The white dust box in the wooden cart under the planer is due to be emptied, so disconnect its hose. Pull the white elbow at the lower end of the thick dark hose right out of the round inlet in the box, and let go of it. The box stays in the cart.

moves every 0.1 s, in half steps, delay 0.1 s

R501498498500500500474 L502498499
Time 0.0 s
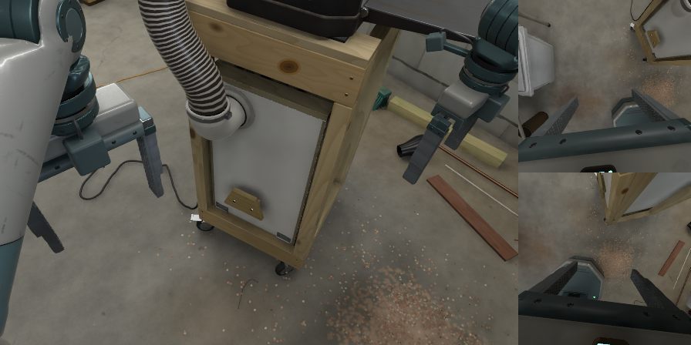C548 R587618366500600500576500565128e655588399 L457603320500600500576500565128e461572243

R500514500505502504500e508500500 L504502509506502502500
R499538504513506506463e525488499 L509510526511504505500e500494494
R491572510522510510500e535480500 L516520546520506510500e499488487
R476600518531514515475e528478498 L523530567529510515500e499492483
R457614525538514519500e500496500 L526534582536512519500e496506484
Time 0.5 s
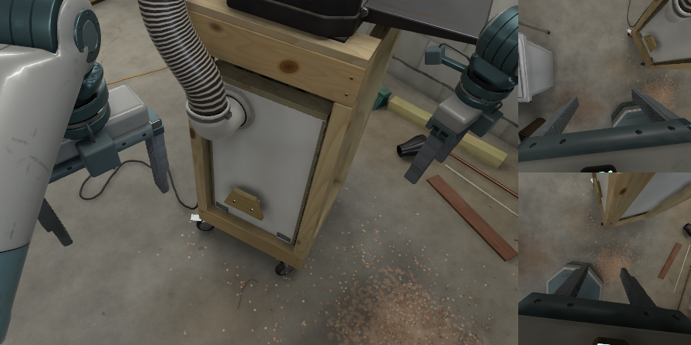C548 R585628367496599510579497561052e659585399 L459606326496600509578498563128e461570241

R439618531540516520474e468526503 L529538589540514520500
R422612534541516522500e437550501 L532540592540514520500e495518495
R409604536541516522474e418564497 L534538593542514520500e494546500
R399596540541516522500e404550493 L534538591542514520500e495542503
R392588542540516522500e395540489 L534536591542514520500e493566509
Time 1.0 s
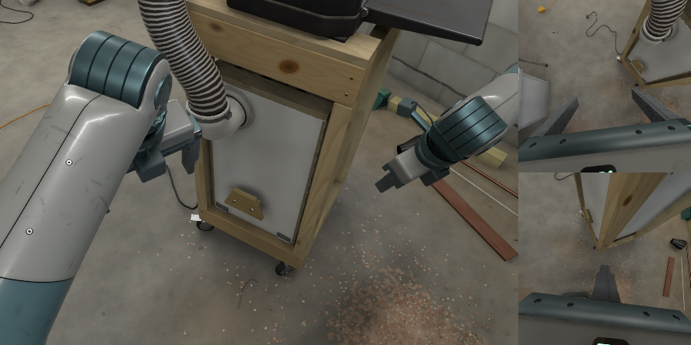C548 R570650375487591538586492550000e647593399 L465615344484592536584493554128e460575240

R387582545540514522500e392542484 L534536591542514520500e495562511
R385576546540514520500 L536536591542514520500
R382572549540514520500e384540471 L538534592542516520500
R381566551538514519500e383526467 L539534590542516520500
R380562555538514521500e377508459 L539532590542516520500
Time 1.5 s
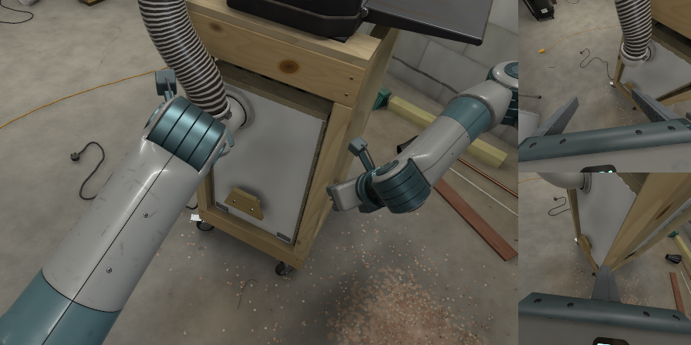C548 R547666385482576562592491538000e625600395 L472622363477576561590492543128e459587243

R380558557536514519500e378512453 L537532590542514520500
R381554562536514519500e378506446 L536532591542514520500
R383552567534512518500e384524440 L536532591542514520500
R385548573534512518500 L534530591542514520500
R388546578532512518500 L532528590542514520500
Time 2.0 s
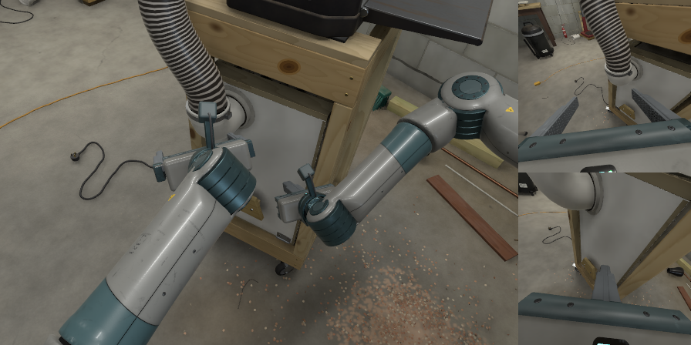C548 R524678398481556580596494527000e601603385 L479629381476552582594494532128e462602248

R397544585530512517500 L528526591542514520500
R410542591530510517500 L524524590540514520500
R431534588527508514500e435550438 L517520580536512519500
R454526582522508510500e450538448 L508514567531510515500
R472512561516504509500e465524463 L503508547522506510500
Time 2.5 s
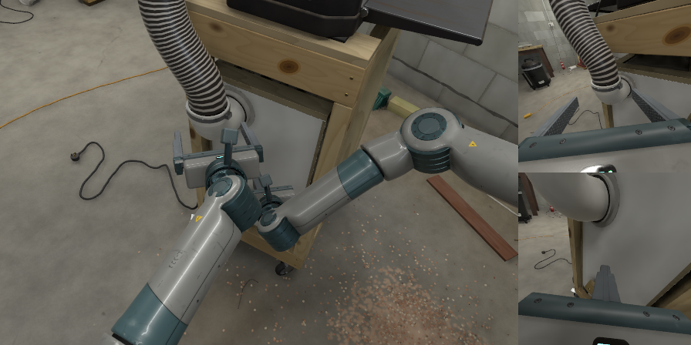C548 R508687414483539590598498519000e589613374 L483633397479529593597498523128e467618254

R488504536e485518481
R496500515 L501498511507502504500
hold
hold
hold
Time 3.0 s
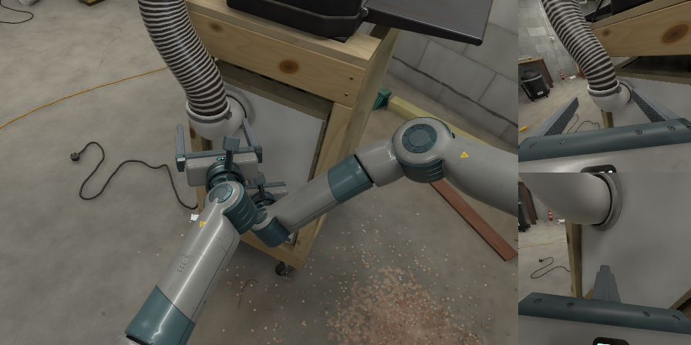C548 R505688420484534593598500518000e585615370 L483634401480521596598500520128e470625256

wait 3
R502496499 L502496499
hold
hold
L502496499
hold
hold
R501500513 L498498522
R501502527 L491502545e516490544
R501504542 L487506569e526488562
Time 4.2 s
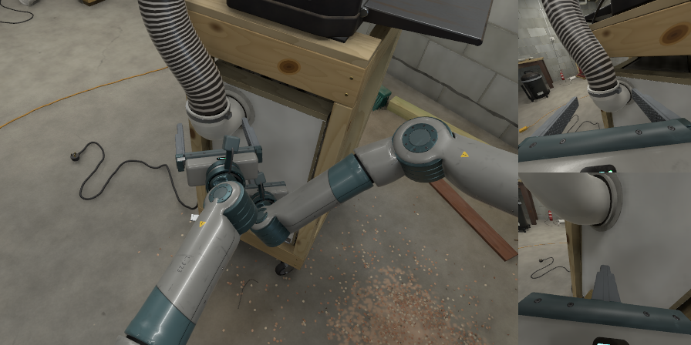C548 R505688420483534593598500518000e585615370 L483634402480521596598500520128e470625257

R503506547 L485510581500498500500e534488572
R505504549 L485512583e541492576
R508502546 L483512580
R511500541 L485510568
R512500532 L488510555
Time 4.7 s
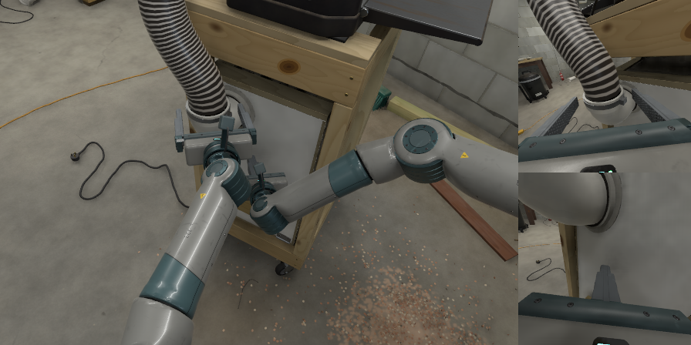C548 R505689429484534593598500517000e586616371 L480636417480521596598499521128e477623269

L494506536
hold
hold
L500496500500500500460
L500496500500500500460
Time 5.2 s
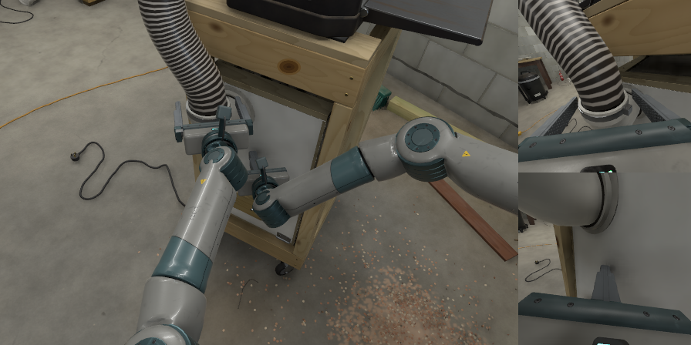C548 R506689433483534593598500518000e587616372 L478638425480521596598500521128e481622276

L501498498500500500460
L504498499500500500490
L502498499500502500490
L500498492500502500490
L496498484
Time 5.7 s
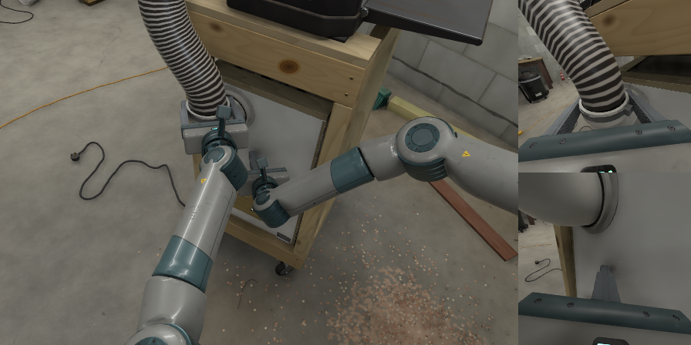C548 R506689433483534593598500518000e587616372 L478638425479521595598500522099e481622276

L491498474
L488498463
R507496506 L480498453
R507496506 L473498440
R505496505 L472496438500506500490
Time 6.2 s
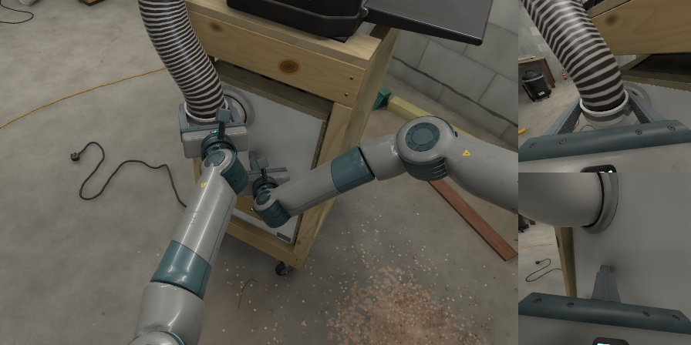C548 R506689433483534592598500518000e588616372 L474638419477521595597500523097e478623270

R505496505 L484496454500504500490
L484496462500502500490
R505498504 L484496468
L488496476
hold
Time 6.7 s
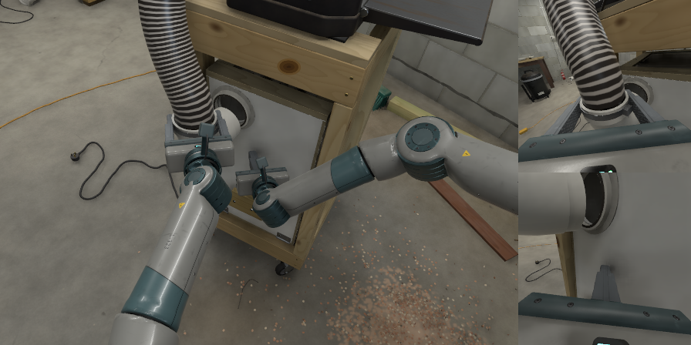C548 R506689433483534592598500518000e588616372 L471638412479521596598500521096e473623263

hold
hold
L502496499
hold
hold
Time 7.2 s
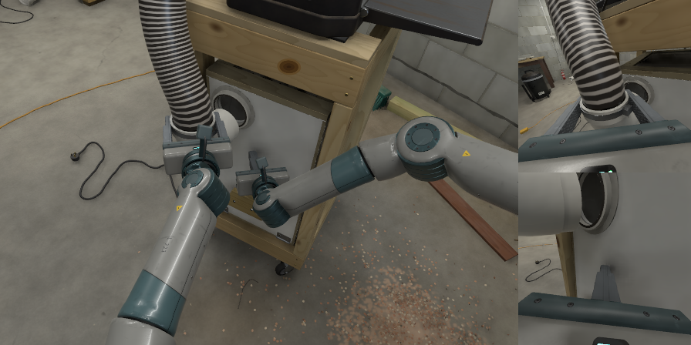C548 R506689433483534592598500518000e588616372 L471638411479521595598500521096e472623262

hold
hold
hold
hold
hold
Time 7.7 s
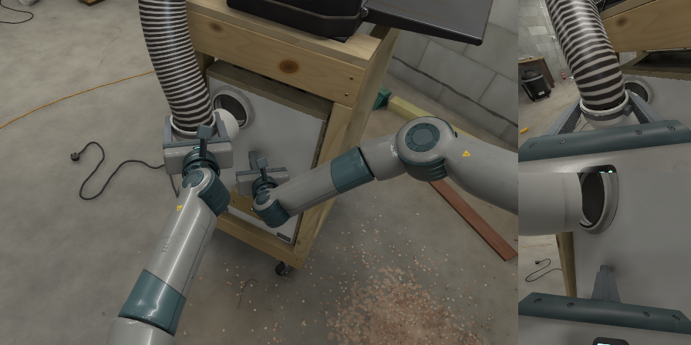C548 R506689433483534593598500518000e587616372 L471638411479521595598500521096e473623262

hold
hold
hold
hold
hold
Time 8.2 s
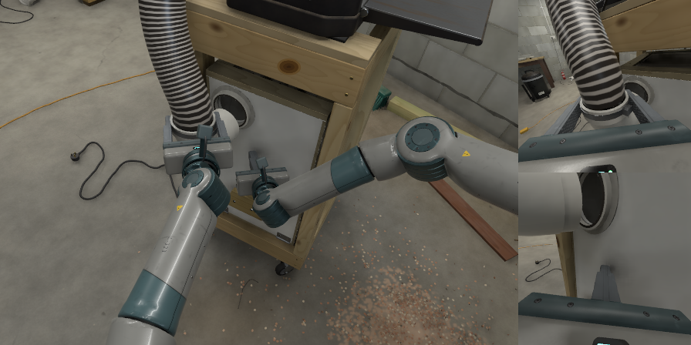C548 R506689433483534593598500518000e587616372 L471638411479521595598500521096e473623262

hold
hold
hold
hold
hold
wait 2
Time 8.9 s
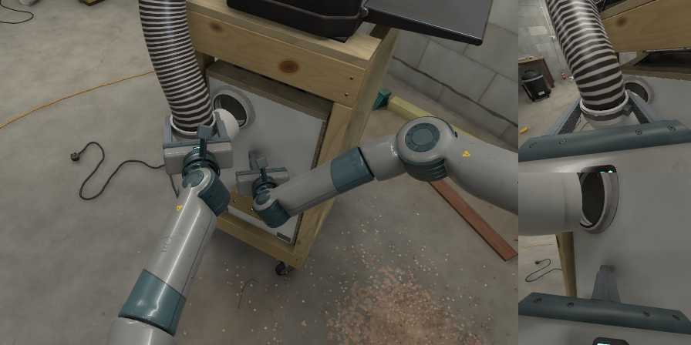C548 R506689433483534593598500518000e587616372 L471638411479521595598500521096e473623262

hold
hold
hold
hold
hold
hold
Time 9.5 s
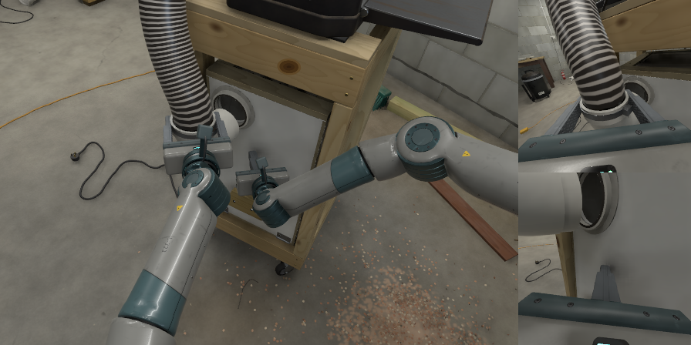C548 R506689433483534593598500518000e587616372 L471638411479521595598500521096e473623262

hold
hold
R504498501 L500498500
R499498481 L491504508499500504500e502490513
R494498457 L485510516497500512500
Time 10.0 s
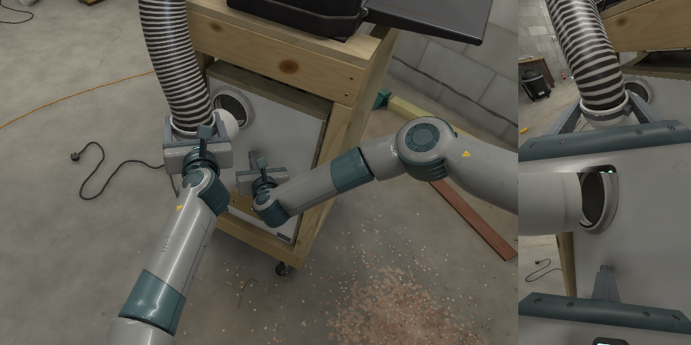C548 R506689433483534593598500518000e587616372 L471638411479521595598500521096e473623262

R490498426 L478516527493500517500
R493496407 L474520534490500522500
R499496396 L473522542489500524500
R505498393 L475522545489500524500
R510498405 L480520540490500522500
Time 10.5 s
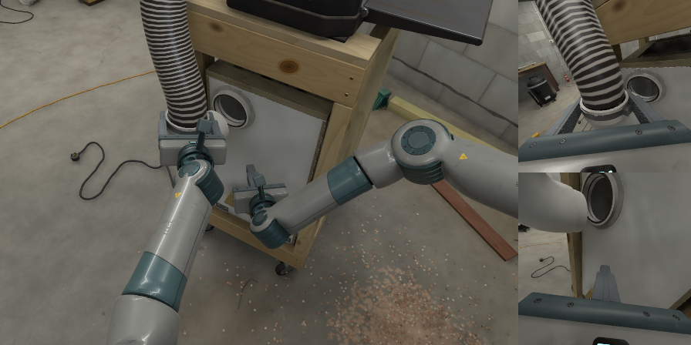C548 R505689417483534592598500518000e585616370 L466642418477524594597515520096e475619268

R512498420500502500540 L484516533491498518532
R509498448500500500540 L491510523
R506498473500500500540 L497504512
R505498491500500500521
hold
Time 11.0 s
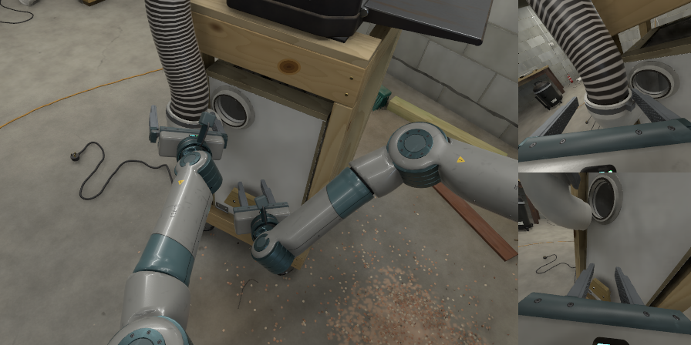C548 R506689405483534592598500518060e582616368 L463645423474526593595525520128e479616276

hold
L504496495
L510490472
L516482442
L524474409e449498417
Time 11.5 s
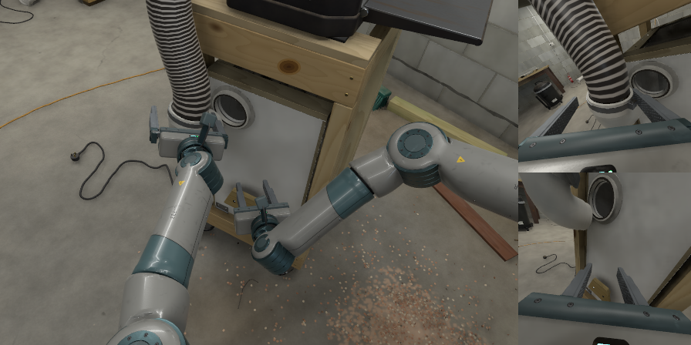C548 R507689405483534592598500518060e582616368 L464644420474526593595525520128e477616272

L530468388e443494402
L531466376
L530468373
L525470384
L519476404
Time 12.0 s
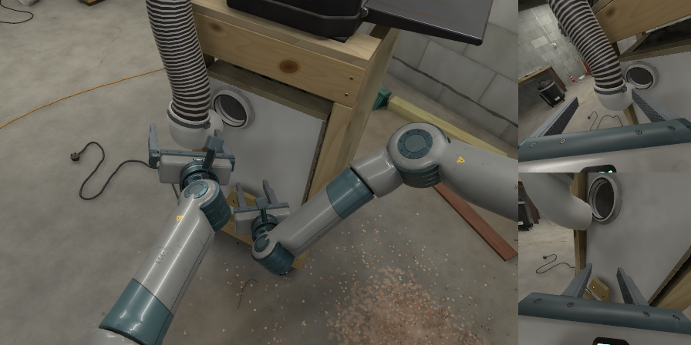C548 R507689405483534593598500518060e582616368 L469638396473526593595525520128e465615252

L514484437
L509492467
L506496487
hold
hold
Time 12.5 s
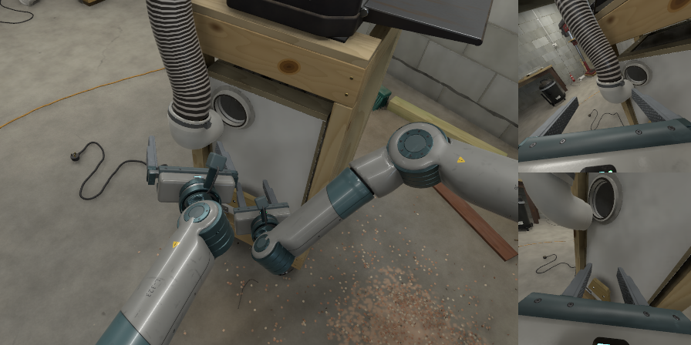C548 R506689405483534592598500518060e582616368 L470636389474526593595525520128e463615245

hold
hold
hold
hold
hold
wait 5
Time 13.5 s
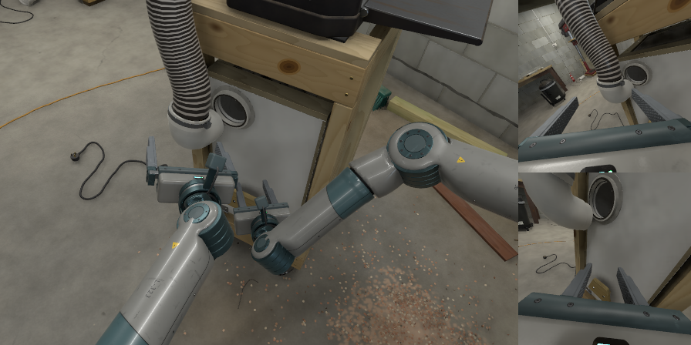C548 R506689405483534592598500518060e582616368 L470636388474526593595525520128e463615244

hold
hold
hold
hold
hold
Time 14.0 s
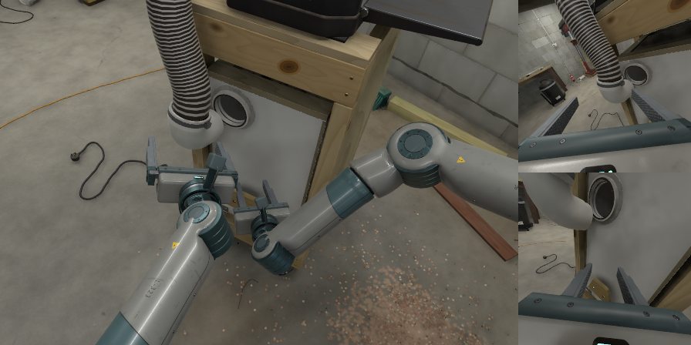C548 R506689405483534592598500518060e582616368 L470636388474526593595525520128e463615244

done
